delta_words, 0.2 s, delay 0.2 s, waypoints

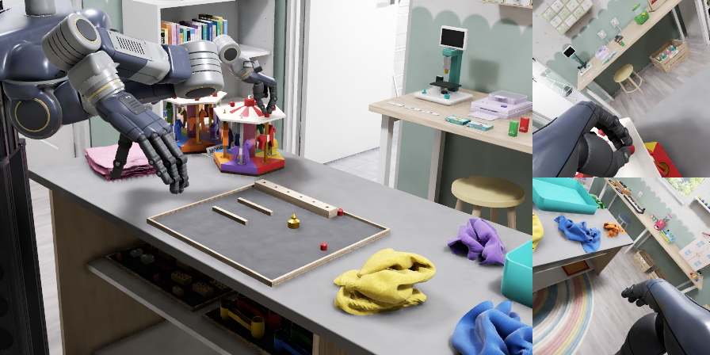R -177 432 1144, 2 100 0, 93 -2 -37, 96, tips 15 -12 123, 21 106 124, 4 106 125, -13 107 122, -28 104 102. L 11 620 2223, 9 99 7, -77 11 -63, 0, tips 15 -42 122, 24 -54 125, 6 -58 126, -10 -40 64, -21 -39 58. Base. Camera 816, 1 35 94, 100 -2 0

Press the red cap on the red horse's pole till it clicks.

R right 2 up 2 away 4 tipleft 1t500500500 L right 1 up 2 away 4 tipaway 2 ccw 1 tipleft 3 open 6t500504500i500496500m500496500r500500500l500500500 B500500500
